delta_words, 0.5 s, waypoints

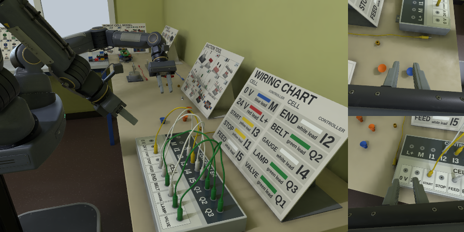R -136 340 712, 55 76 34, 53 0 -85, 26. L -33 342 993, 19 77 -61, -96 1 -29, 26. Base. Camera 1267, 0 42 91, 100 0 0

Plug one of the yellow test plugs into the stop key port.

R right 3 down 1 away 4 tipaway 0 L right 3 down 3 away 4 tipaway 0 B580552500
